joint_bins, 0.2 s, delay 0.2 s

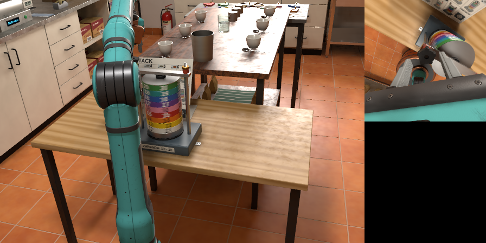R joints -46 2 79 0 99 159, 479 435 400, 0 0 -100, 92 -39 0, 58. Base. Camera -417 -689 876, 62 61 -49, 67 -74 -6

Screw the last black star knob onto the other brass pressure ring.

128 128 128 128 128 128 135 114 158 126
